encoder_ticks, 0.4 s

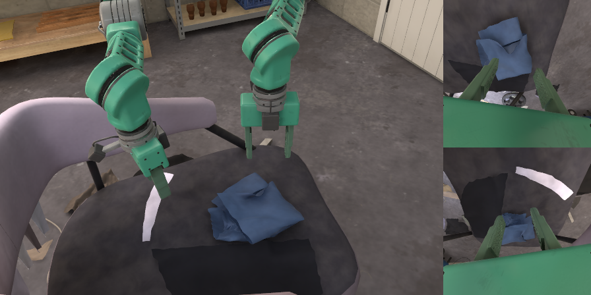R joints -7 15 21 66 139 130 24, 528 -143 623, -4 9 -99, -89 -45 0, 50. L joints -18 -18 68 47 38 -116 51, 461 89 623, 4 -1 -100, 10 100 0, 70. Torso joints 106. Base. Camera 1064 -16 1171, -76 1 -65, 6 100 -7
1964,2218,2284,2801,3625,3532,2326,50,1845,1840,2821,2582,2484,729,2626,70,106,0,0,2048

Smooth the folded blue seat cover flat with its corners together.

1964,2218,2284,2801,3625,3532,2326,50,1894,1911,2763,2538,2454,781,2583,30,106,0,0,2048
